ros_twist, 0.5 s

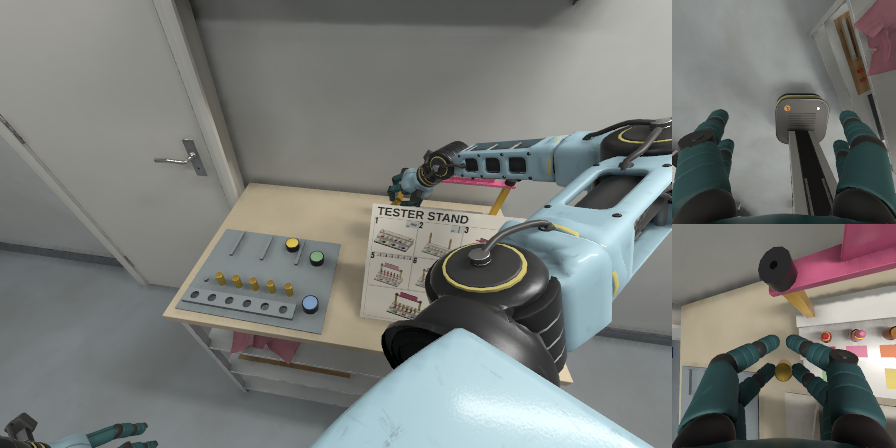R 351 -657 177, 52 -22 -83, -81 -43 -39, 5, tips 19 -12 129, 19 10 129, -19 15 131, -19 -17 131. L 383 149 119, 0 0 -100, 0 -100 0, 112, tips 19 66 131, 19 -66 131, -19 -66 131, -19 66 131. Base. Head -50 45. Camera 104 -65 666, 45 -55 -70, -77 -64 0

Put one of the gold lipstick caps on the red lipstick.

right_twist: {linear: {x: -0.014, y: -0.032, z: -0.016}, angular: {x: -0.25, y: 0.17, z: 0.20}}
right_gripper: {position: 0.005}
right_thumb: {thumb_x: 0.000, thumb_y: 0.000, thumb_z: 0.000}
right_index: {index_x: 0.000, index_y: 0.000, index_z: 0.000}
right_middle: {middle_x: 0.000, middle_y: 0.000, middle_z: 0.000}
right_ring: {ring_x: 0.000, ring_y: 0.000, ring_z: 0.000}
left_twist: {linear: {x: 0.000, y: 0.000, z: 0.000}, angular: {x: 0.00, y: 0.00, z: 0.00}}
left_gripper: {position: 0.112}
left_thumb: {thumb_x: 0.000, thumb_y: 0.000, thumb_z: 0.000}
left_index: {index_x: 0.000, index_y: 0.000, index_z: 0.000}
left_middle: {middle_x: 0.000, middle_y: 0.000, middle_z: 0.000}
left_ring: {ring_x: 0.000, ring_y: 0.000, ring_z: 0.000}
cmd_vel: {linear: {x: 0.000, y: 0.000}, angular: {z: 0.000}}
head: {pan: 0.00, tilt: 0.00}
